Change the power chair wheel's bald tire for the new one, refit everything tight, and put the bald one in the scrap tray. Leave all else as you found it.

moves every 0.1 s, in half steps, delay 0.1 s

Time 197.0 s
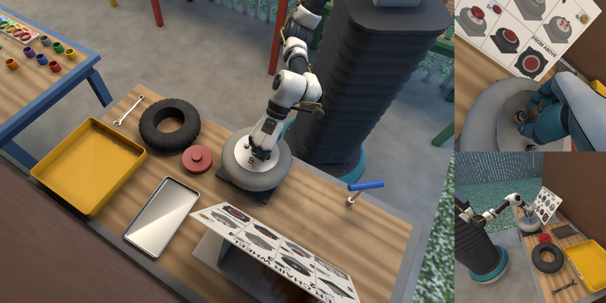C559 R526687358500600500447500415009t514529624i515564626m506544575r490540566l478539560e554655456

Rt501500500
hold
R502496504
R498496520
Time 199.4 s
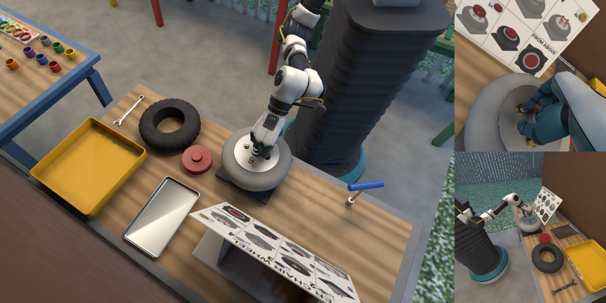C559 R528686359500600500446500416012t516529624i515569626m506544575r490540566l478539560e555656456

R493498455i500495499
R464500484
R453500521
R479498548
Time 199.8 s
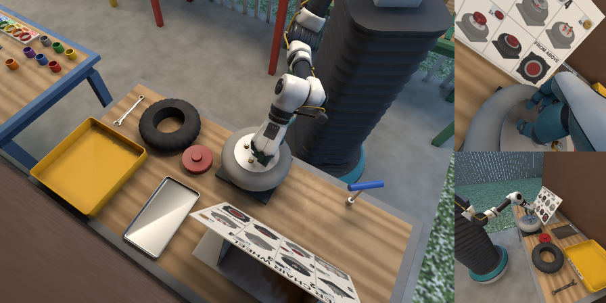C559 R524686354501600500447500415010t524528625i515564625m506544575r490540566l478539560e552654453

R510498555t491501499i500501500
R540498523t490503499
R553496480
R531494453t499500500i500497500
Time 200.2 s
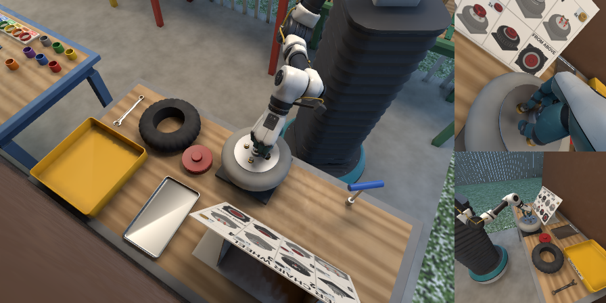C559 R529686359500600500446500416012t515529624i514569626m506544575r490540566l478539560e556657456

R495494451i501494499
R462494484i500498500
R451496525
R478496550
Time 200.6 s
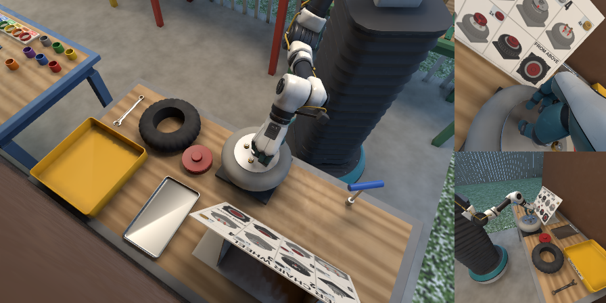C559 R524685354501600500447500415010t523529624i515564625m506544575r490540566l478539560e552654453

R512500554
R542506521t493500500
R553498478t499500500
R529496453
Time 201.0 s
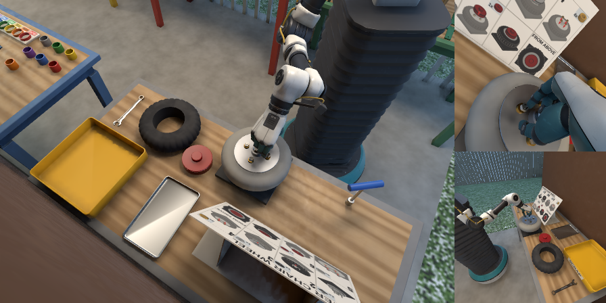C559 R529686359500600500446500416011t514530624i514569626m506544575r490540566l478539560e556657456

R491498453i501494499
R459496485t501500500i500499500
R451496521
R482496532
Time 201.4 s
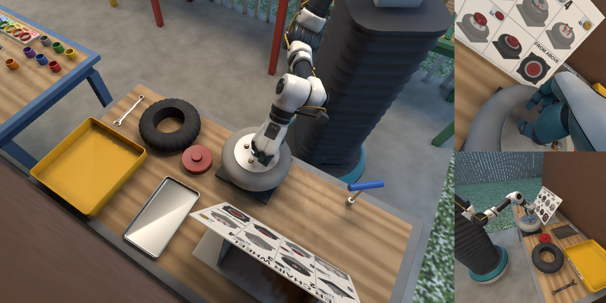C559 R524685354501600500447500415010t524529624i515564626m506544575r490540566l478539560e553654453

R515498528
R520504516t490498501
Rt494499500
R506496499t499500500
